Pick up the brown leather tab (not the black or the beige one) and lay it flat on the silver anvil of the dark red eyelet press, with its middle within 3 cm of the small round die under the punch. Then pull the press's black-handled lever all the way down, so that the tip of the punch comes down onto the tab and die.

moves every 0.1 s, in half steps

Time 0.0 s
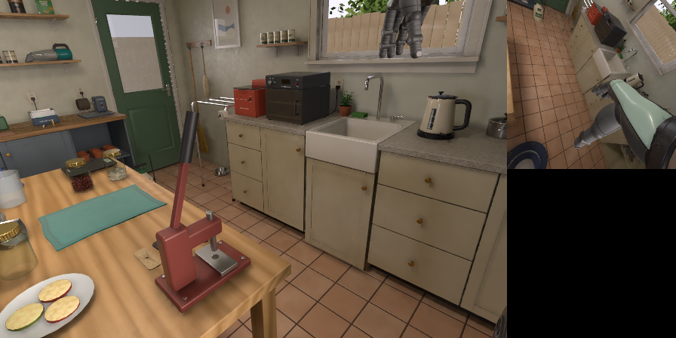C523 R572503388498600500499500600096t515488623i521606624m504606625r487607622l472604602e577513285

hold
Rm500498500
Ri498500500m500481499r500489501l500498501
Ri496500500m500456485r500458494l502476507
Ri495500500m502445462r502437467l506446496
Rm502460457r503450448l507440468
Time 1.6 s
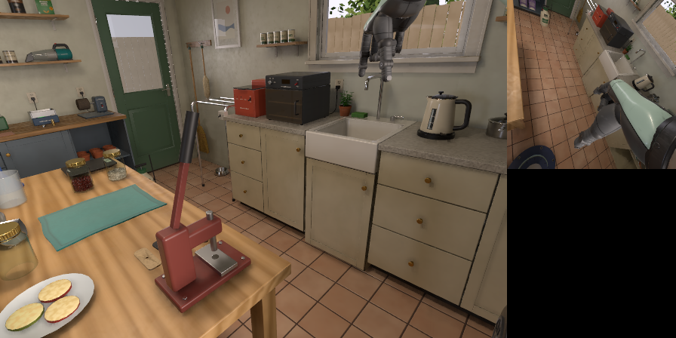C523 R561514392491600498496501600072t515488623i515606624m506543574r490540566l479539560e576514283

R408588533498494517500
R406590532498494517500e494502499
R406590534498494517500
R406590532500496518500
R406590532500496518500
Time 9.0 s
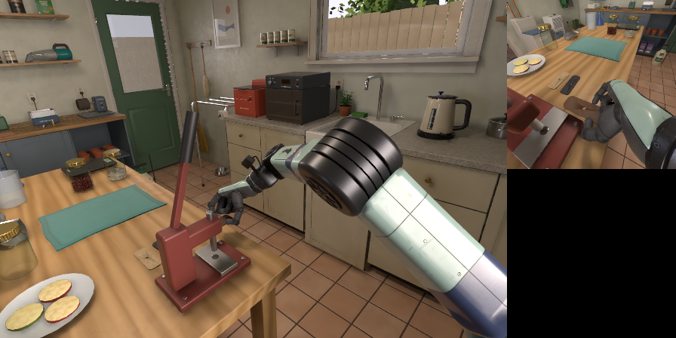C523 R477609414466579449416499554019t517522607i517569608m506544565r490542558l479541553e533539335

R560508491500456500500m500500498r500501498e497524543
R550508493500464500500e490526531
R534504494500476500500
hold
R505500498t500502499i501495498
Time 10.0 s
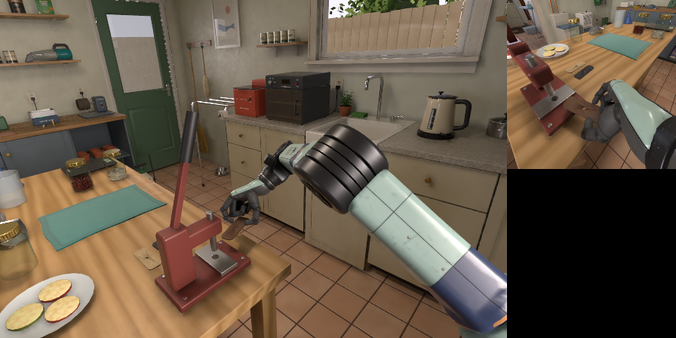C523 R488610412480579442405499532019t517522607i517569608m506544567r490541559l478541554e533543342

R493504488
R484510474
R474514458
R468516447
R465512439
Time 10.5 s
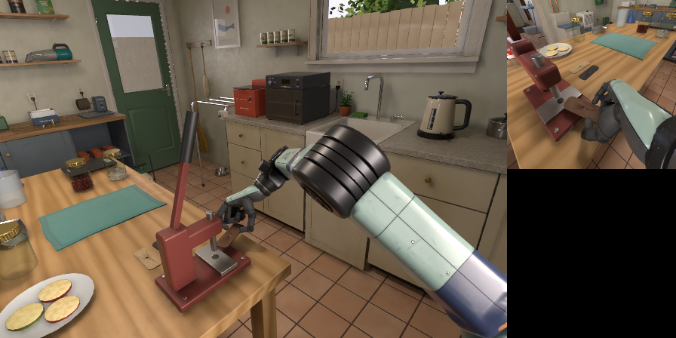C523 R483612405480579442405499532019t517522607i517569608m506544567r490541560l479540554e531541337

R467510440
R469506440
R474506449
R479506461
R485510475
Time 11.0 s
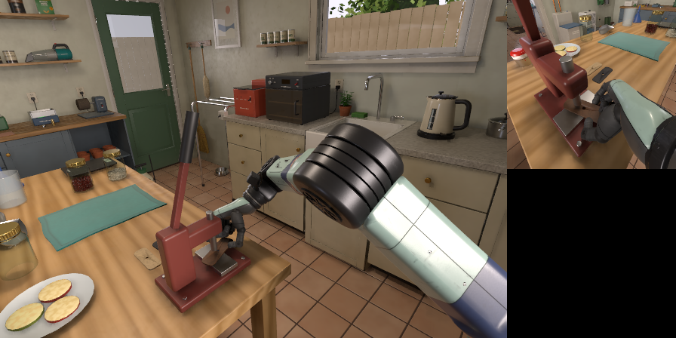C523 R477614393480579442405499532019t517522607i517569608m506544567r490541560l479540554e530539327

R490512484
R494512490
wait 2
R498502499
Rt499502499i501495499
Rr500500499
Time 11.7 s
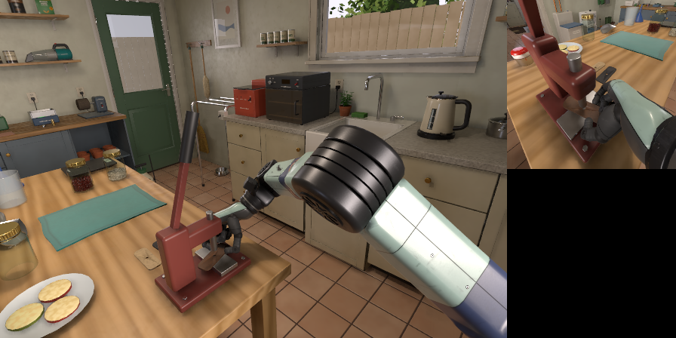C523 R475616391480579442405499532019t517522607i517569608m506544567r490541560l479540554e530539326

Rt499501499i500497499
R501500498t500500499i499500500r500500501
R500498500t500498500i500502500r500500501
R500494500t499495500i499505500
R503488508i499507500m500500502r500500501l500500501
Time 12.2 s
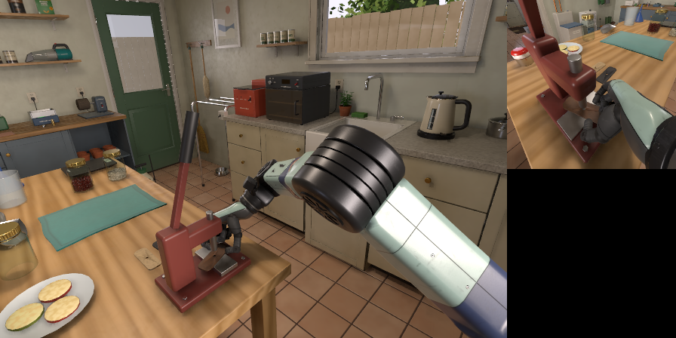C523 R475615391480579442405499532025t516519607i517572608m506544567r490541560l479540554e530539326

R508480515m500499504r500499503l500499502
R515470529m500499505r500498503l500499503
R522458542m500500504r500499503
R527450553m500500503r500500502l500500502
R533448560r500500502l500500502
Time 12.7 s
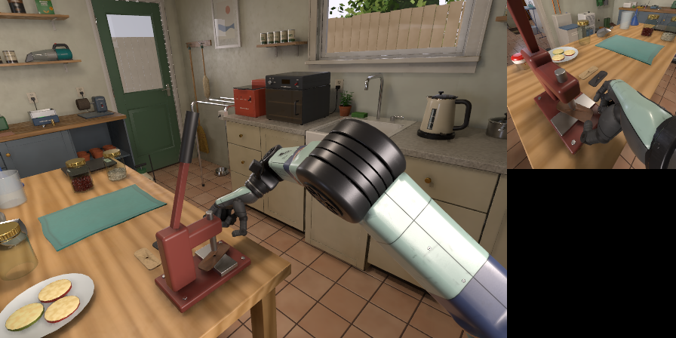C523 R479607399480579442405499532028t516517607i516576608m506543573r490540565l479539558e532538330

R530456557r500500502
R525470545
R517484528
R509492513
hold
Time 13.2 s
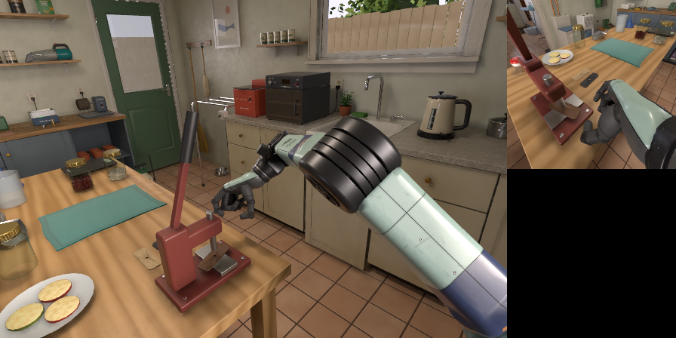C523 R484601407480579442405499532028t516517607i516576608m506543574r490540566l479539559e533539336

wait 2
Rt500500501i500501502m500500501
Rt501496508i500507510m500501512r500499505l501500501
Rt502486515i502518516m499511532r499502526l501497514
Rt499477514i503523513m498540546r497529550l499510539
Rt499477508i504517506m498559537r497557548l493542546
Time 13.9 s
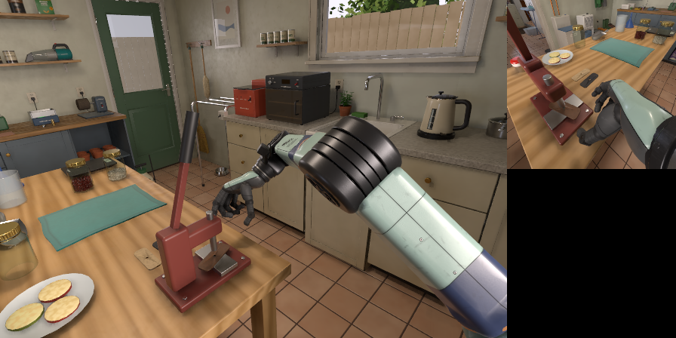C523 R484601407480579442405499532070t516498623i518599625m504567618r488553609l479541589e534539336

Rt501485502i504507501m499542518r499557526l492563527
Rt499494499i502504499m500523501r500533506l495550504
Rt499498499i501503499m500510499r500515498l499525494
Rr500509498l500509496
Rm500504500l500505497
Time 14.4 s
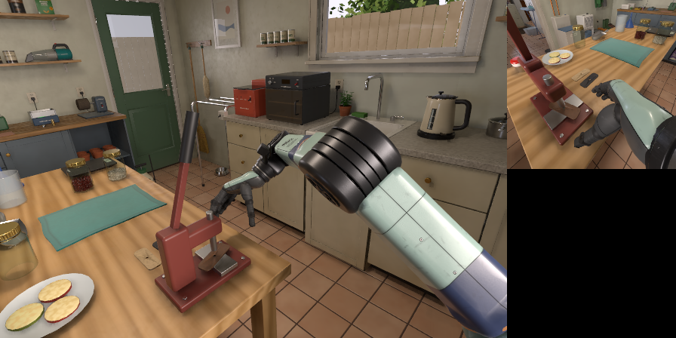C523 R484601407480579442405499532096t516488623i521606624m504605625r488605622l472602603e533539336

R498492499503500499500
R498478495507500499500
R495452488516502494500r500501500l500501500
R492426480525506490500t500502501i500498501m500499500r500498500l500500501
R490400475533508487500t500511502i500484501m500488500r500487500l500491505
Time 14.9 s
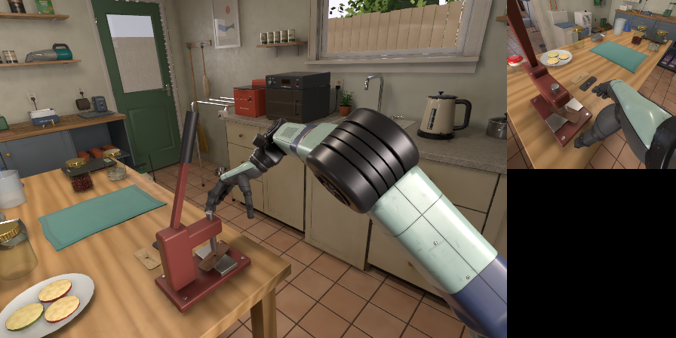C523 R483592405482585451406499534096t515489623i521604625m504605625r488605621l472604602e535535330

R492384471537508487500
R490376471538508485500t500510501m500488500r500489500
R488374470539508483500m500495500
R485376472539510483500t499503500m500497500l500498501
R485378472541510484500t499500500i500499500l500497501
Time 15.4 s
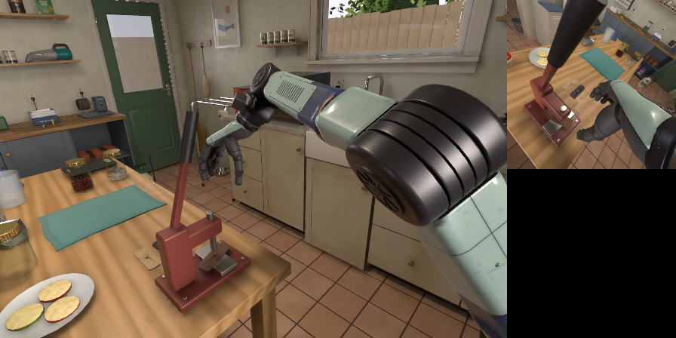C523 R481564399490597480408499540074t515501625i521590625m504591625r488591621l472595607e541527310

R484378474540508486500t500506501i500496501m500498500
R484378474538508485500t501500500i500500501m500499500
R485378475538508485500t500505500i500498500m500498500
R485380472537508484500t500511500i500495500m500497500
R485394471537508484500t501519500i500490500m500495500
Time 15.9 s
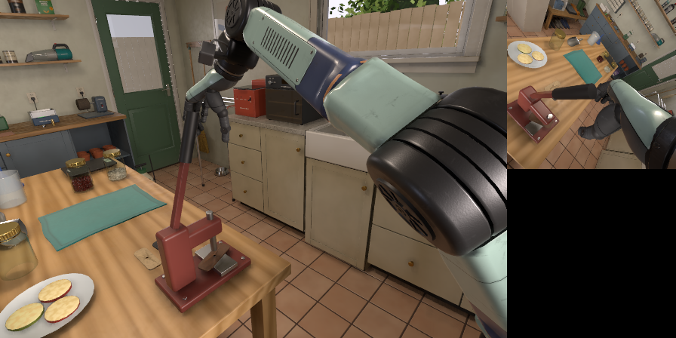C523 R478536394502599510411497545061t515510625i521585626m504588625r488591621l472593608e542526300

R484418470537508484500t500496499i500504500m500502500l501498501
R481462471536508486500m500503500
R478506472536508486500l501500500
R479544474530508488500l500501500
R481562475524506492500t500502500m500499500r500499500l500499500
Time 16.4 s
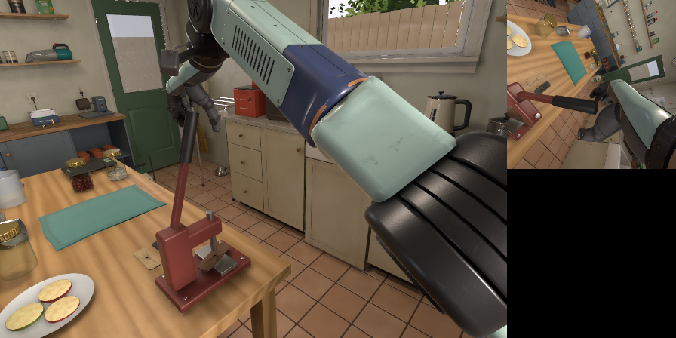C523 R474532388513593535413493550071t515504624i521590626m504590625r488591621l473592608e538531288

R486562482514502494500t500506500i500489500m500489500r500489500l500495501
R489552486l500493501
R495534493t500505500i500496500m500495500r500495500l500494500
R497516496500500500500t500505500i500498500m500498500r500498500l500496500
Rt500501500
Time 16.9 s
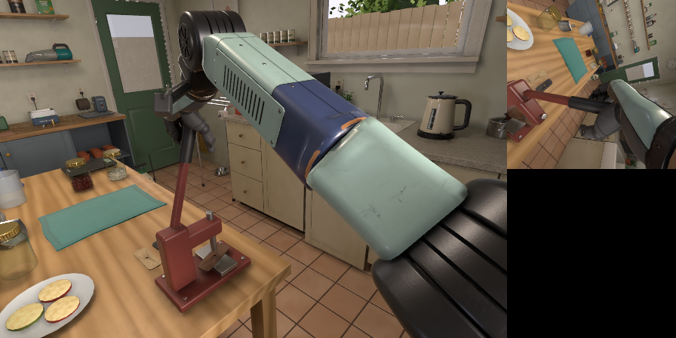C523 R472541386515591539414493550054t515512624i521581626m504580625r488581622l473583609e537536279

Rt500507500i500494500m500497500r500498500
Rt500501500i500499500m500499500
Rt500501500i500498500m500499500
R503502504498500504500t500511500i500487500m500488500r500488500l500489500
R511506510494500508500i500487500
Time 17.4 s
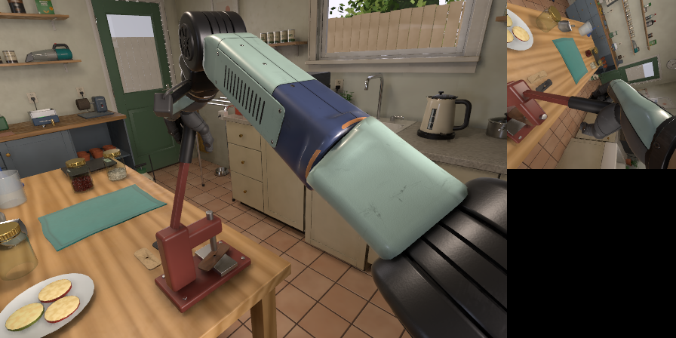C523 R472541387514591539414492550037t515520624i521571626m504572626r488573622l473576610e537536279

R522514519486500515500t500511500i500486500m500487500r500488500l500490500
R531522528479500521500t500510500m500494500r500493500l500489500
R538532536473500527500t500508500m500494500r500495500l500495500
R539540539470500530500t500504499i500496498m500497499r500495500l500494500
R539548539469500532500t501514495i500491497m500493498
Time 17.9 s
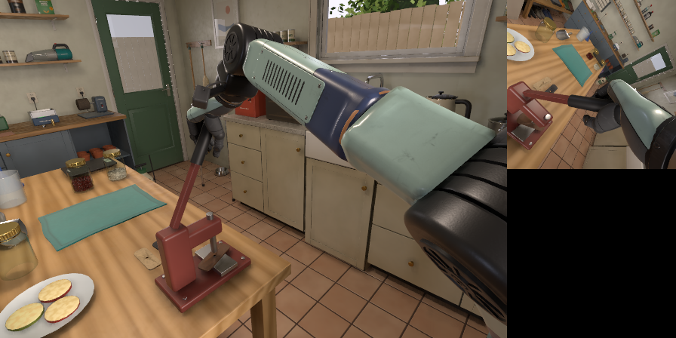C523 R479548393497598522416486552012t515533624i521558625m504561625r488562622l473564610e543529284

R535552537468500533500t500504499i500498499m500498499
R533554534468500533500t501510497i500496499m500498499
R532556531468500533500t501513496i499494498m500497499e539466548
R531560528469500532500t499493502i500504501m500502501
R528564525469500532500t499490504i500506502
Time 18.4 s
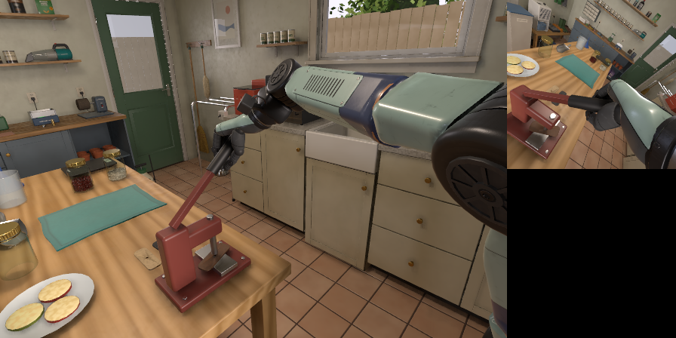C523 R486561400472596497420478556003t515540622i521556624m504558624r488561622l473563610e553520294

R523566522466500533500
R520566519468500533500
R514564516469500532500t500499500
R513562511472500531500
R507556508473502527500
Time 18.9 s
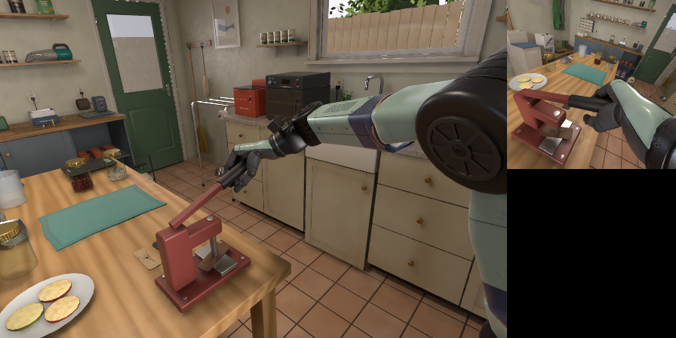C523 R489575403450583475426474562012t515533624i521560626m504560625r488561622l473563610e556518307

R506550505478502523500
R503540504482502518500
R502532501487500514500
R500522500491500509500
hold
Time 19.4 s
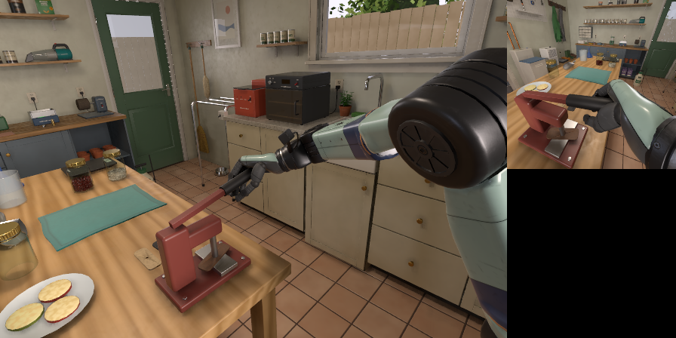C523 R489581404442574467428473564012t515533624i521560626m504560625r488561622l473563610e553519314

R500516496
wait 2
R499512493
R497502492503502499500
R497486492508502493500
R495466488517502484500
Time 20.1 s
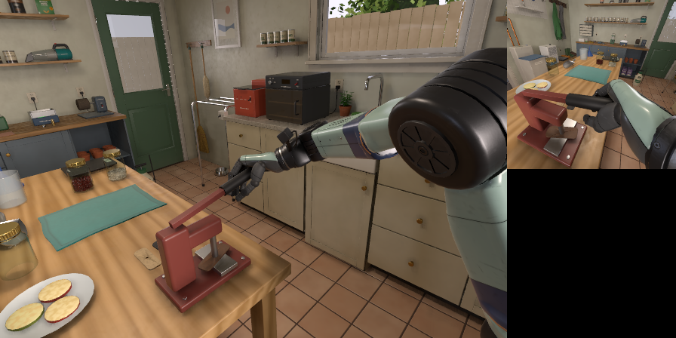C523 R489580404445577468427474563012t515533624i521560626m504560625r488561622l473563610e553519313

R491448487525502476500
R489436486531502473500
R486434487535502470500
R484432483535502470500
R480434481533502469500
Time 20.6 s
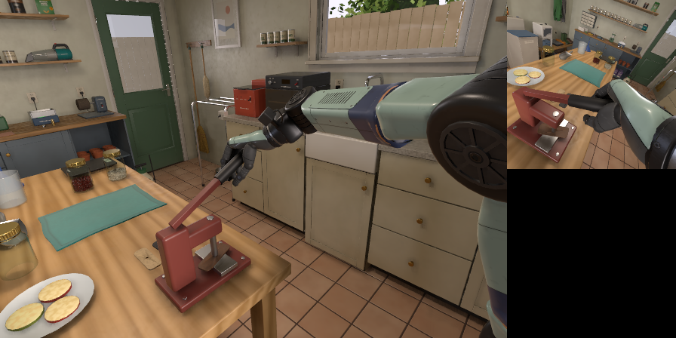C523 R488568402462592486422477558012t515533624i521560626m504560625r488561622l473563610e556518302

R476434477533502469500
R472436475534500467500
R469436472535500468500
R468440469534500467500
R466444465533500469500
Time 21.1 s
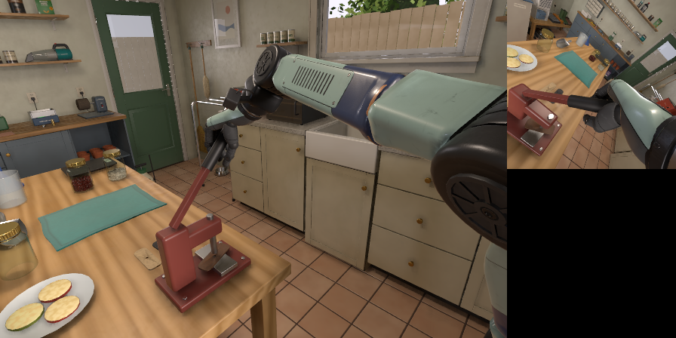C523 R482553397486598510417483553012t515533624i521560626m504560625r488561622l473563610e550523290

R464450465533500469500t500495500i500506500m500506500r500506500l500506500
R461454461533500469500t500493500i500508500m500507500r500507500l500507500
R459460460530502470500t500495500i500505500m500505500r500505500l500505500
R466466465526500475500t500486500i500514500m500513500r500513500l500512500
R475472474520500481500t500495500i500505500m500505500r500505500l500505500
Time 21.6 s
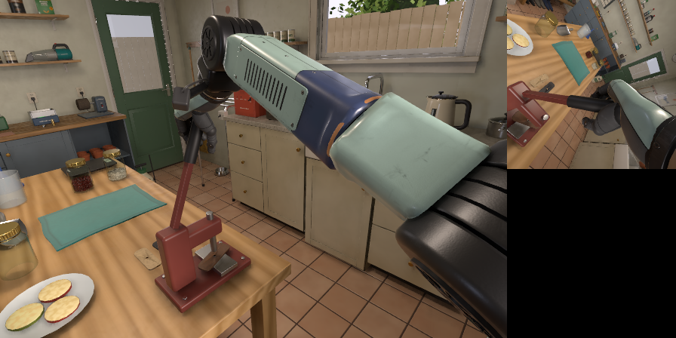C523 R474543389509594533414491551030t515525625i521569626m504569625r488570622l472572610e541532282

R490470488513500486500t500486500i500514500m500514500r500512500l500514499
R499462497508500493500t500483500i500516500m500517500r500515500l501514499
R511442510m500515500
R515422514r500509500
R523404520l500501500
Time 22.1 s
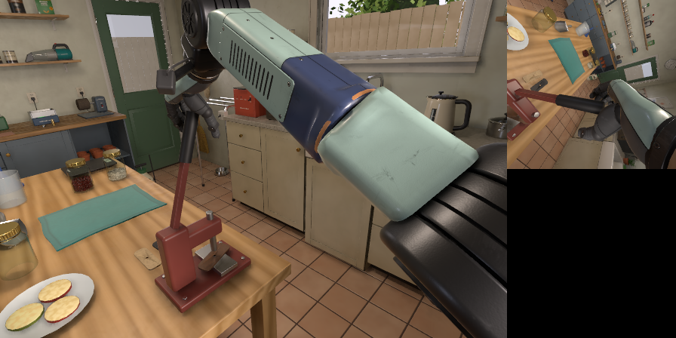C523 R474532389515591540414492550070t515504625i521589626m504590625r488589622l473590609e540531285

R529396523l499502500
R529404523l499502499
R522422519
R512456512
R505480507
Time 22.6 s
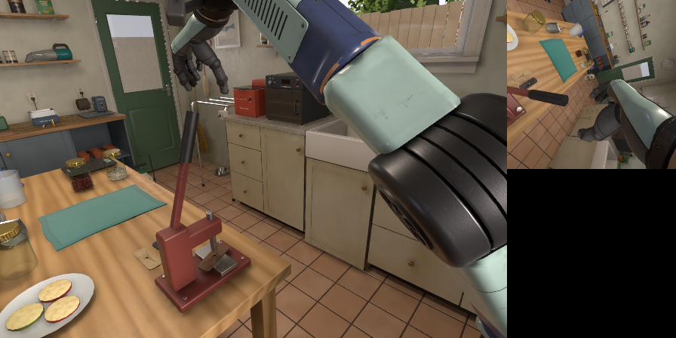C523 R479513393515591540414492550072t515503625i521590626m504590625r488590622l473589609e542527298

hold
hold
hold
hold
hold
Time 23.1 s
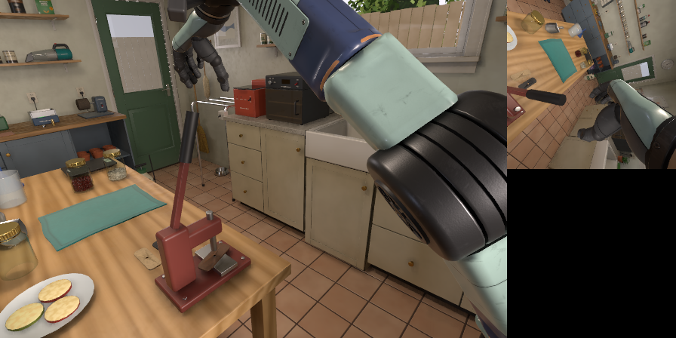C523 R480512393515591539414492550072t515503625i521590626m504590625r488590622l473588609e542526298

hold
hold
hold
hold
hold
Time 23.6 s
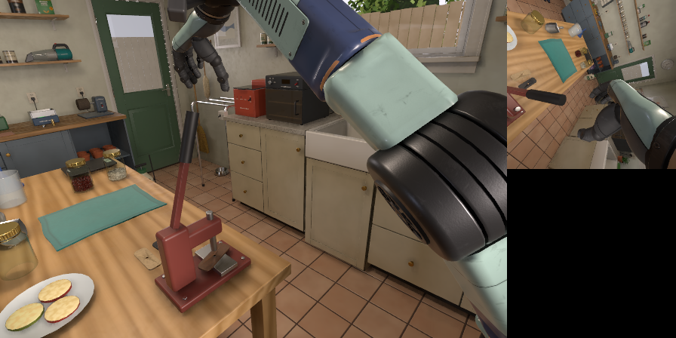C523 R479512393515591539414492550072t515503625i521590626m504590625r488590622l473588609e542527298

done
